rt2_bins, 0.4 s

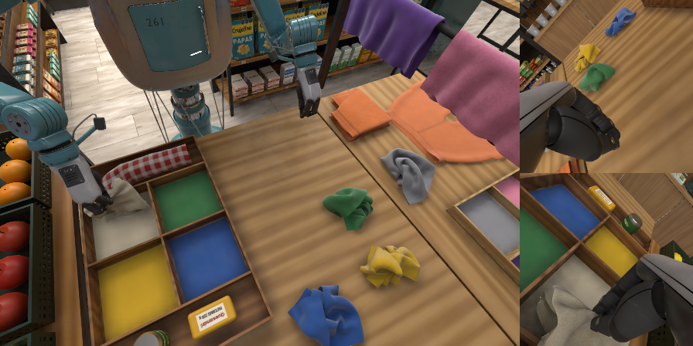R 517 -302 845, -9 0 -100, 100 0 -9, 0, tips 13 35 124, 19 49 125, 4 50 125. L 453 289 863, 0 0 -100, -100 0 0, 0, tips 15 -45 123, 21 -52 125, 4 -48 124. Base. Camera 889 -86 1379, -47 26 -85, 42 91 4

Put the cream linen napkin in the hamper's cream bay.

0 131 129 125 128 128 128 255 128 128 128 128 128 128 128 128 128 128 128 128 128 128 128 255 128 128 128 128 128 128 128 128 128 128 128 128
